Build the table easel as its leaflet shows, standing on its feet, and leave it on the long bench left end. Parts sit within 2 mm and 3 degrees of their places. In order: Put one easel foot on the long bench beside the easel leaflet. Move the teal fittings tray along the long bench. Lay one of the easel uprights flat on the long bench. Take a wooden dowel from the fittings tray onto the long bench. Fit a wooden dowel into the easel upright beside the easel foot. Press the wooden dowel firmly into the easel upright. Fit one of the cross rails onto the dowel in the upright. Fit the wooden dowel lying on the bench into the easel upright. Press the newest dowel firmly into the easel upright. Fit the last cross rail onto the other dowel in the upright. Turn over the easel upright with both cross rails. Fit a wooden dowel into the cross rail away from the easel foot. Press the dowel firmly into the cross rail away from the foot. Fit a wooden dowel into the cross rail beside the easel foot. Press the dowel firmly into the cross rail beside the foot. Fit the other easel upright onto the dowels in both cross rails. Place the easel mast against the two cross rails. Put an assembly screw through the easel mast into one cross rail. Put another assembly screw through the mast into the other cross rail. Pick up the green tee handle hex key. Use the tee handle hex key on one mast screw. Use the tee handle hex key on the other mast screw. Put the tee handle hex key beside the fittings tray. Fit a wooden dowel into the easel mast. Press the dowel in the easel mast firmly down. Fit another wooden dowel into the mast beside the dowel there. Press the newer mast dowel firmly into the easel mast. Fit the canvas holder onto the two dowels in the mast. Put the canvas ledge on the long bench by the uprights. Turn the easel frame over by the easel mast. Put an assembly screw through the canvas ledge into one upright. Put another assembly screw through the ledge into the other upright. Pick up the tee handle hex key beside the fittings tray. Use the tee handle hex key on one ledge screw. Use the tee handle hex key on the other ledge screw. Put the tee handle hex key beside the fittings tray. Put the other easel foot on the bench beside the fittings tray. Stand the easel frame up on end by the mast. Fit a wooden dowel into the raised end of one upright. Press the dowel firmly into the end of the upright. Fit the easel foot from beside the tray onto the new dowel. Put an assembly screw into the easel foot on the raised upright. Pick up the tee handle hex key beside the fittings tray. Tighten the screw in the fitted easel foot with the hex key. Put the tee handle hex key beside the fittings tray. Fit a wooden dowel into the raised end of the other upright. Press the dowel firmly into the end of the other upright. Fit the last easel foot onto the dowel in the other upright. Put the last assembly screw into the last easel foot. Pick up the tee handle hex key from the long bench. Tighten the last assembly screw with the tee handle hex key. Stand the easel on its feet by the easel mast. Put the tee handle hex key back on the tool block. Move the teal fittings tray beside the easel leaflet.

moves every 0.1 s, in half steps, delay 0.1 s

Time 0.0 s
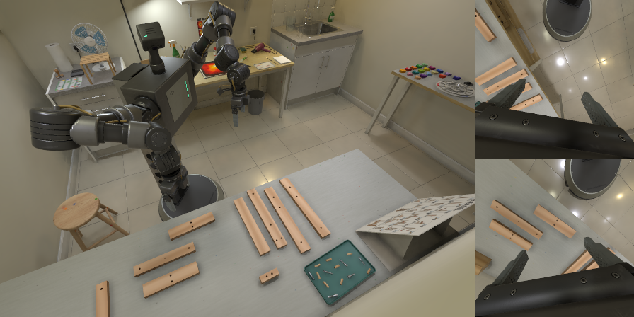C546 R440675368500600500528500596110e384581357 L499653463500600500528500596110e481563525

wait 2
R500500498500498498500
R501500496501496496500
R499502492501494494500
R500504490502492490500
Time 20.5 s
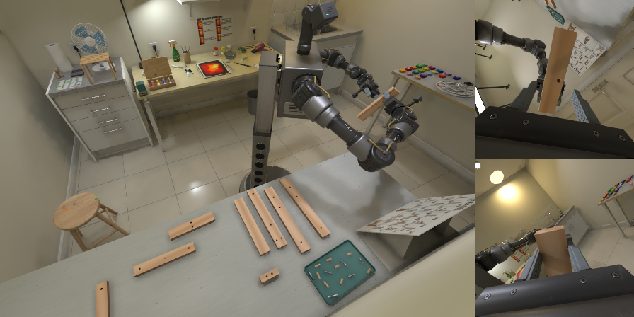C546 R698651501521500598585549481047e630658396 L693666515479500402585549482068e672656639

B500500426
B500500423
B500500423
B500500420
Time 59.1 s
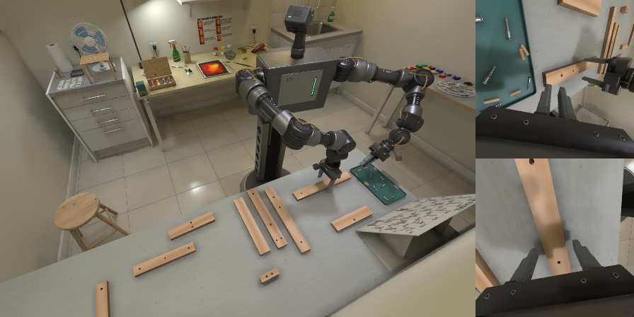C546 R612731425500600500461500592068e557639416 L667719440441579484421439492014e726632503

L583524480544502457500
L584524483544502457500
L585522481545500455500
L582522482542500457500
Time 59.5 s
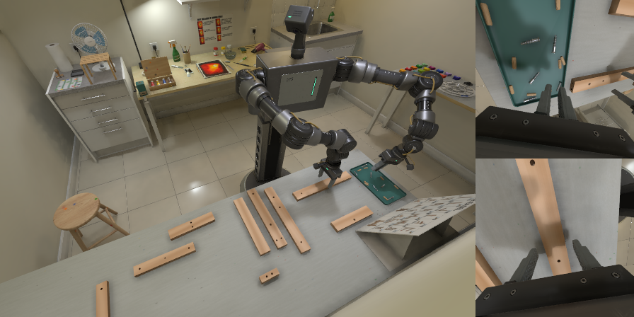C546 R612731425500600500461500592068e557639416 L682724437462592507409464480014e720628487

L578522485542502459500
L565528487535502466500
L546540490525500474500
L529544495515500482500
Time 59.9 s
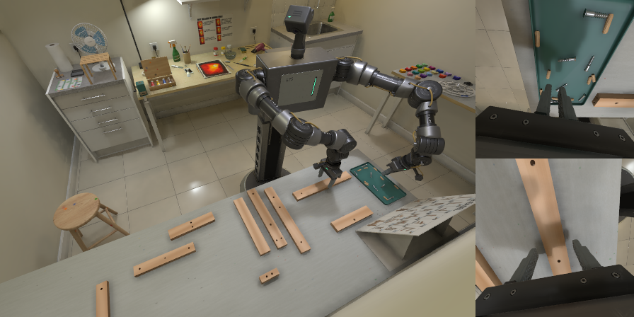C546 R612731425500600500461500592068e557639417 L697730434486593533404495474014e703629462

L514540500
L506528501503502496500
L502514502
hold
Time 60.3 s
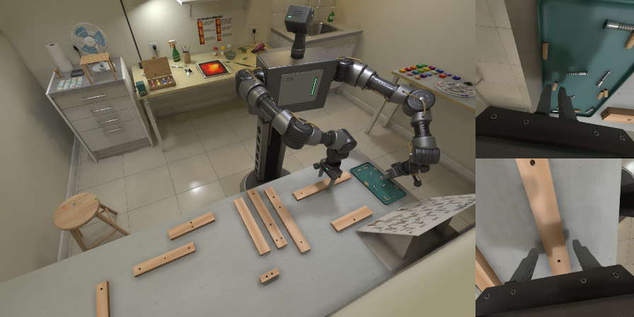C546 R612731425500600500461500592068e557639417 L699736434490593536403499475014e698634458

hold
hold
L498504502
L498508502
L498514502
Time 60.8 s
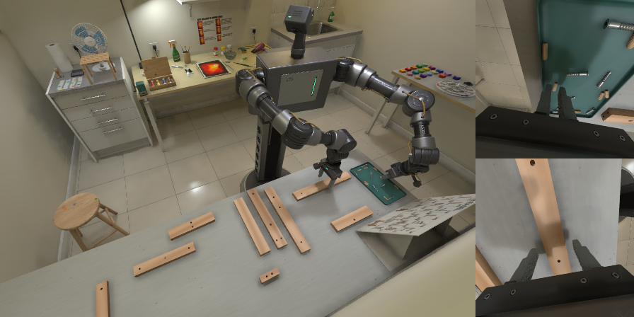C546 R612731425500600500461500592068e557639417 L699736434490593536403500475014e698634458

L500514500
L500512502
L498508502
hold
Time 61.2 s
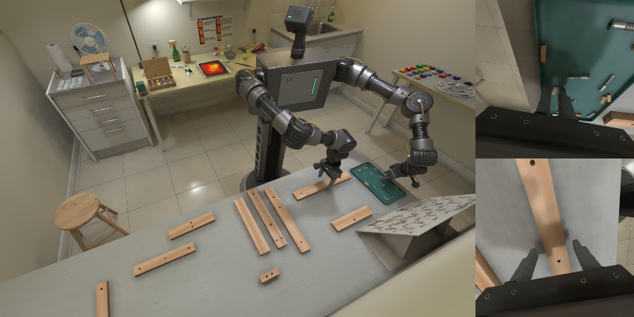C546 R612731425500600500461500592068e557639417 L699739434490593536403500475014e698636458

hold
L500500500
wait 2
L500500500500500500486
hold
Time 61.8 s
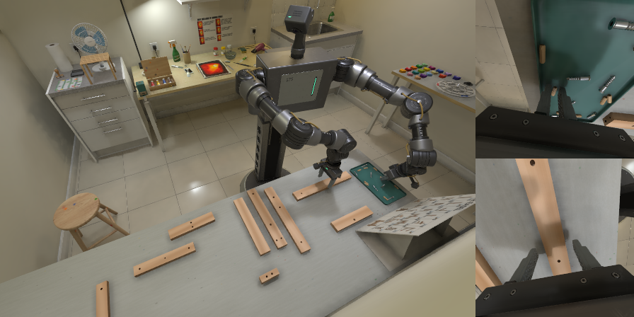C546 R612731425500600500461500592068e557639417 L698739434490593536403500475014e698636458

hold
hold
L500492500
L500482500
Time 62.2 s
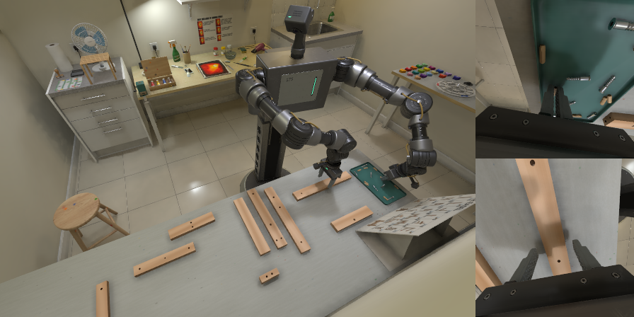C546 R612731425500600500461500592068e557639417 L698739434490593536403500475006e698636458

L496468499498502500500
L486456498493504503500
L470460497483510505500
L448474497468518510500
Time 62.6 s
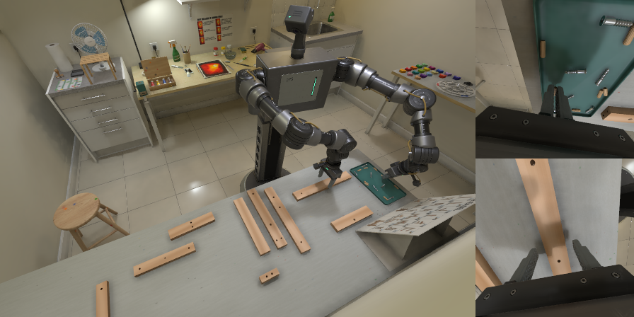C546 R612731425500600500461500592068e557639417 L697733434490594533403498477006e703630462

L428488493457522515500e562472574
L420492492451524516500e559488578
L416494491449526515500e551504576
R498500500 L412494492446528517500e546514573
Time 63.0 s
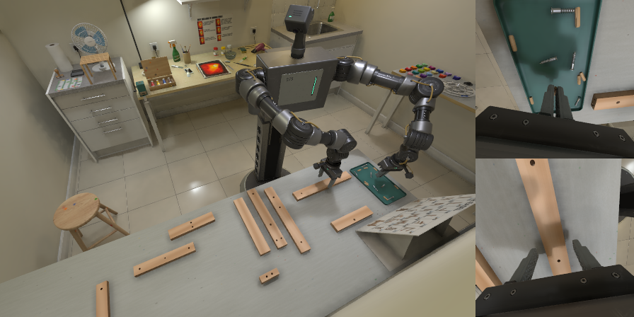C546 R612731425500600500461500592068e557639417 L685730433487598511401487492006e712626472

L412492492446528517500
L410492494446526517500
L409492496448526517500
L413492497448528517500
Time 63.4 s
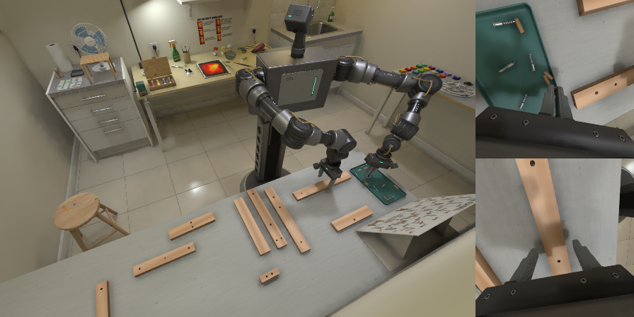C546 R612731425500600500461500592068e557639417 L668729431476595479404479517006e719630485

L414490495446528517500
L412488494446528517500
L409488496446528517500e502558533
L411490498446528517500
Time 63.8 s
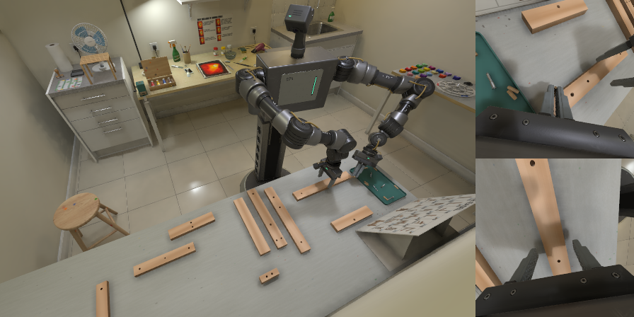C546 R612731425500600500461500592068e557639417 L648726430458577452413480545006e722642496

L415490499448526517500
L417488499448526517500
L425494501451524514500
L437504501457520511500
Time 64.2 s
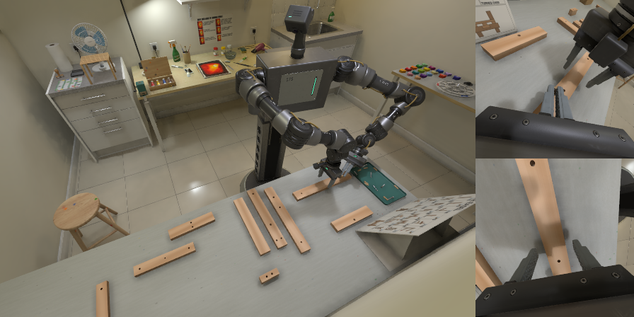C546 R612731425500600500461500592068e557639416 L631724429441552439425491565006e719656498

L453518502470514509500
L471530501483508505500
L488532500491504503500
L496526499e490514490
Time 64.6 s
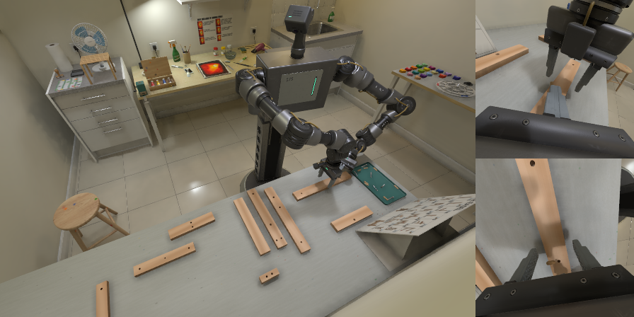C546 R612731425500600500461500592068e557639416 L623728429433538436431500572000e715665497

L500518500
hold
hold
hold
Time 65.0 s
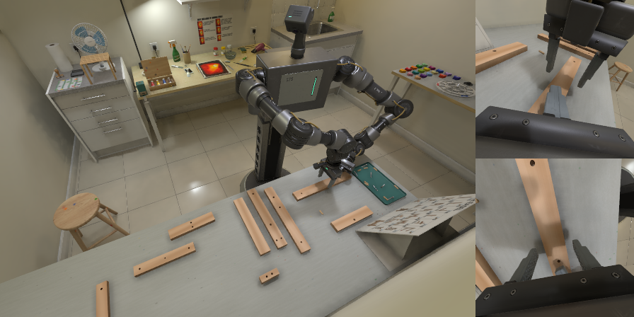C546 R612731425500600500461500592068e557639416 L623731429433537436431500572000e714666496

hold
hold
hold
L505500505505502495514
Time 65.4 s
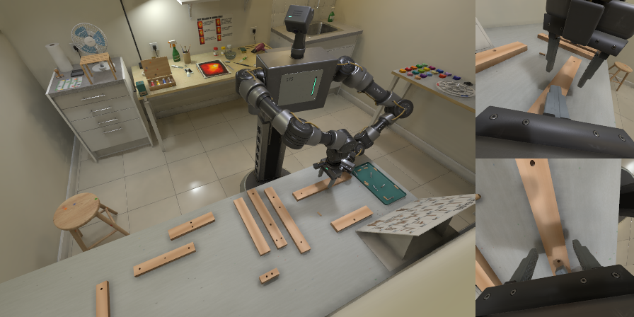C546 R612731425500600500461500592068e557639416 L623731429433537436431500572000e714666496

L513500508510502488500
L528502513517504475500
L542504518522508465500
L551502521528508458500
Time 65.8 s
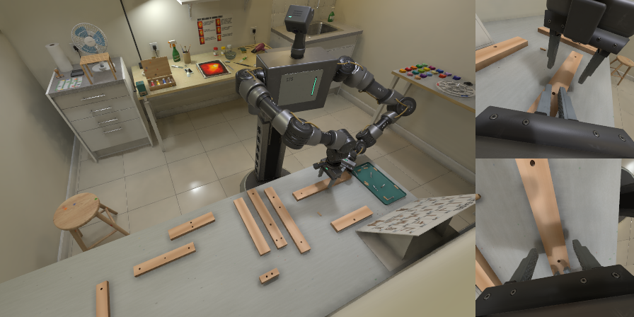C546 R612731425500600500461500592068e557639416 L626731431435547439432501573014e716661496

L553502522532508457500
L557500524533510453500
R500500500 L557500524533510453500
L558498527533510453500e485424434
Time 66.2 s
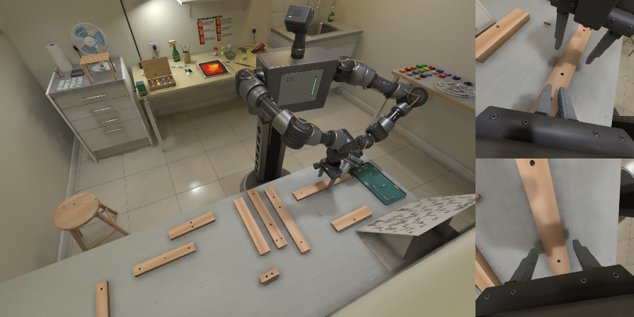C546 R612731425500600500461500592068e557639417 L638731436452577457438505579014e719643489

L558498527533508453500e473426422
L559498525533508453500e461430414
L559496523533508453500e454446417
L561494523533510453500e447460421
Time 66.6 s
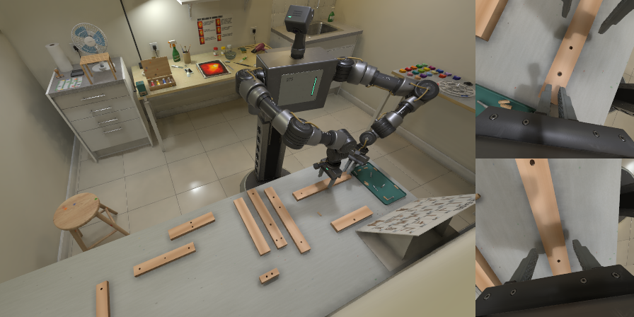C546 R612731425500600500461500592068e557639417 L649731441477595478445506583014e713630475

L560492527531510453500e441464422
L558490527531508453500e431466419
L558490527533508453500
L557492522530508455500
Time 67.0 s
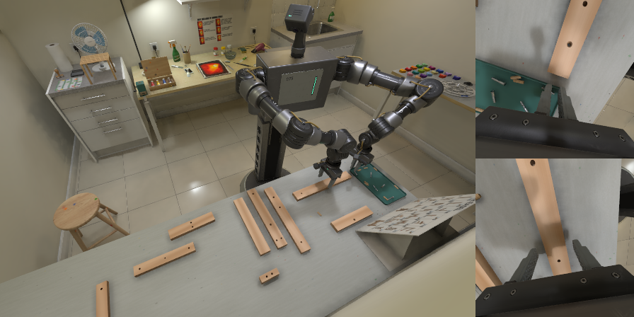C546 R612731425500600500461500592068e557638417 L660729446502600496451505587014e705625464

L551494519528508458500
L538514515522506469500
L524532512514502478500
L515538509508502487500
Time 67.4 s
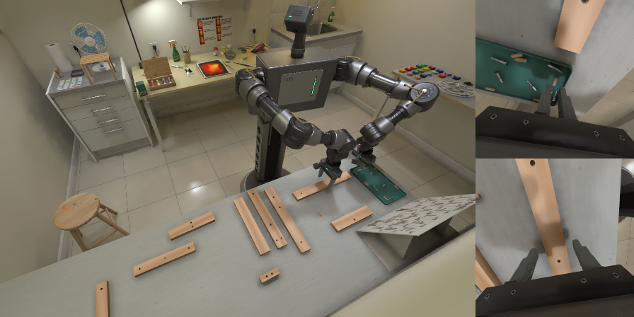C546 R612731425500600500461500592068e557639417 L670730450530594514457500590014e691626451

L506532503
L502518498
hold
hold
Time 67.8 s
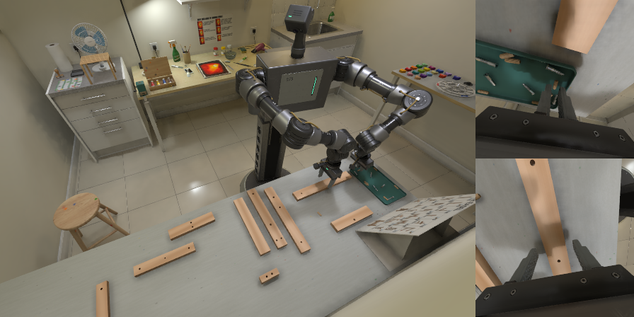C546 R612731425500600500461500592068e557639417 L672736450534593516457500590014e689630450

hold
L498504502500498500500
L496510501
L496516501
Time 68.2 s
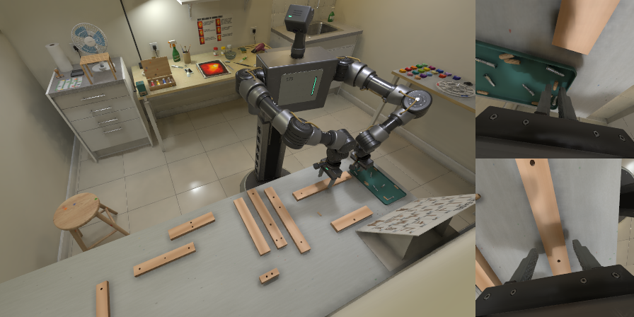C546 R612731425500600500461500592068e557639417 L671736450534593517456500590014e689630450

L496516499
L498514502
L500510502
hold
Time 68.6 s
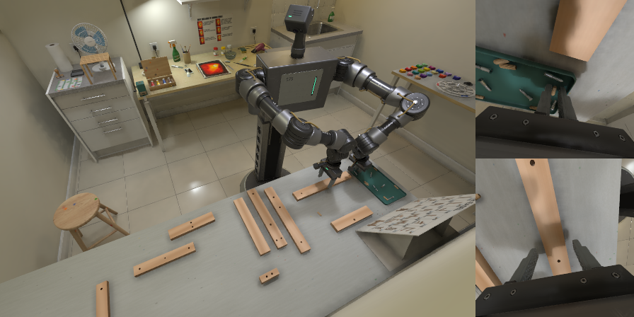C546 R612731425500600500461500592068e557639417 L671739450534593517456500590014e688632450

hold
hold
L498500500500498500486
hold
hold
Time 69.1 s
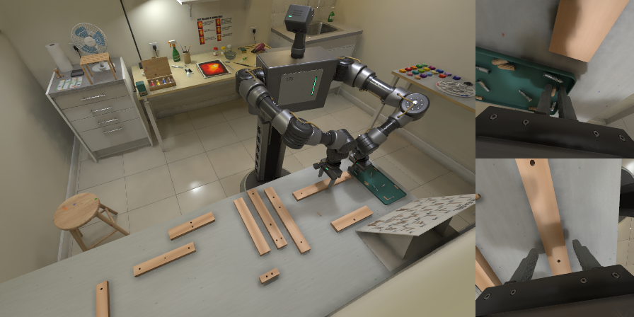C546 R612731425500600500461500592068e557639417 L671740450534593517456500590010e688633450

hold
L500492500
L500480500
L496466499497500504500
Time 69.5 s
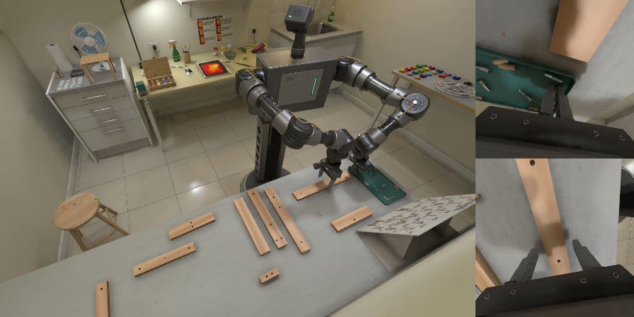C546 R612731425500600500461500592068e557639417 L671739450534593517456500590006e688633450

L489456496494500509500
L473460491490500521500
L456478482483500536500
L445492478478500545500
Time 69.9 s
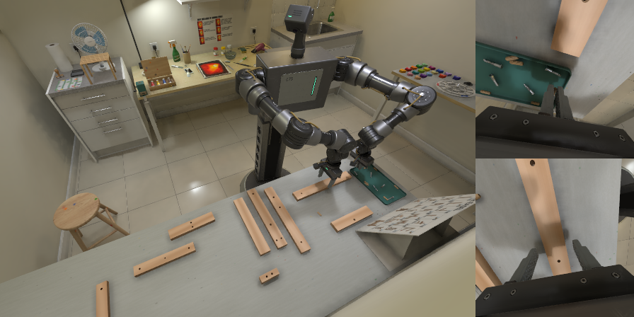C546 R612731425500600500461500592068e557639417 L666731449521597511456500590006e696626455

L439496475475498550500e576502573
L438494473472498552500
L438492471472498552500
L440492473472498552500
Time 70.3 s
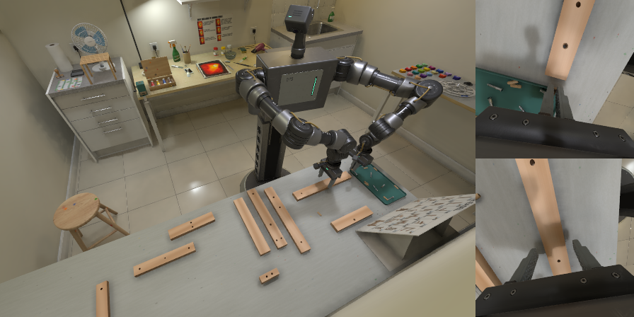C546 R612731425500600500461500592068e557639417 L654730443488599493455501589006e709628469

L441490475474498552500
L441490475472500552500
L440488473472500552500
L440488473472498552500
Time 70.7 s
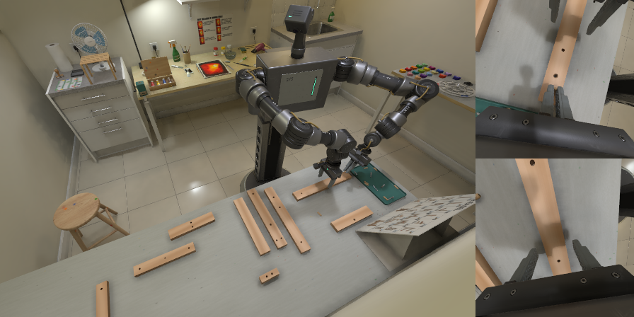C546 R612731425500600500461500592068e557639417 L643728439459589478454501589006e717635481

L442486473472498552500
L444486474472498552500e505554540
L442484473472498552500
L445486478475498548500
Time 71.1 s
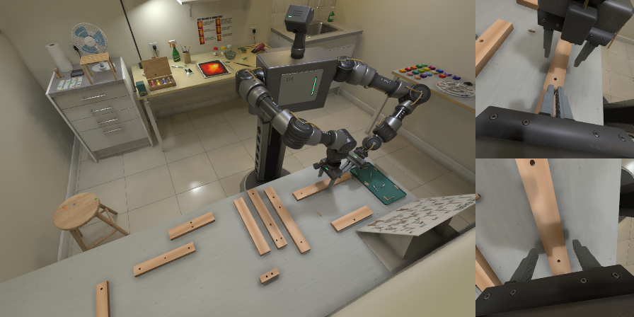C546 R612731425500600500461500592068e557639417 L632725434433565464453500588006e720645492

L455494482478498541500
L468510486484498532500
L479526492488500520500
L491532496494500509500
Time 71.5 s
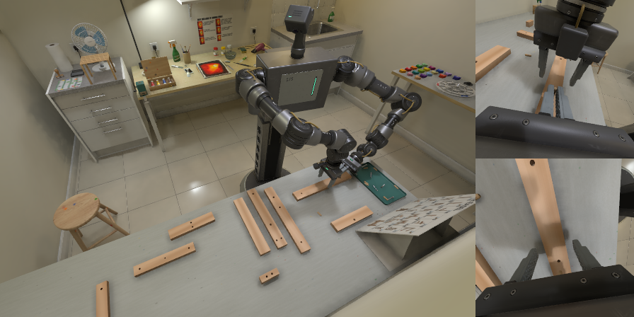C546 R612731425500600500461500592068e557639417 L624725430420540456452500588006e717656494

L496526497
L500516500
hold
hold
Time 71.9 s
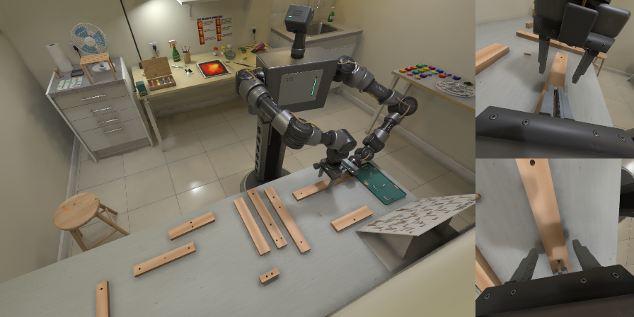C546 R612731425500600500461500592068e557639417 L623730430419538456452500588006e715661494

L498502500
hold
hold
L500504498502500498500
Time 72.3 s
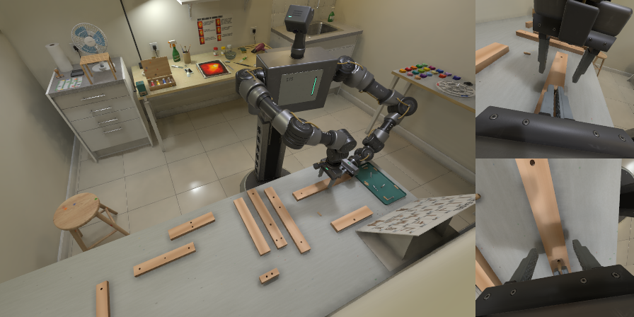C546 R612731425500600500461500592068e557639417 L623730430419538456452500588006e715662493

L500508498505500497500
L498510498505500495500
L498512498
L498512500
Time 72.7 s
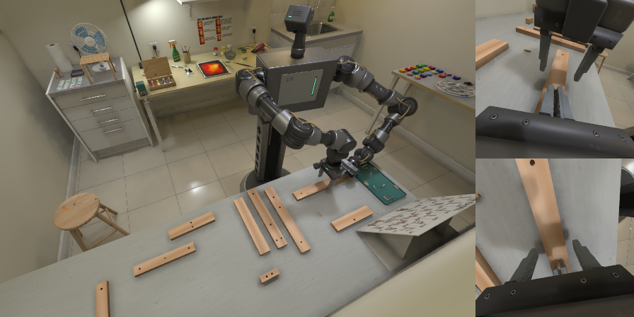C546 R612731425500600500461500592068e557639417 L623732429419541457452499588006e714662492

L500516502
L500522502
L500526502
hold
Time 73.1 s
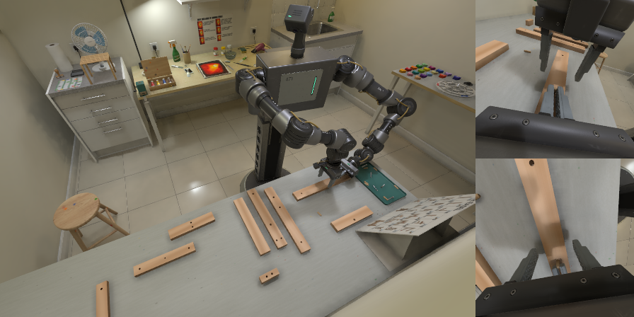C546 R612731425500600500461500592068e557639417 L623732429419538456452500588006e714662492

hold
L500520502
L502516502
hold
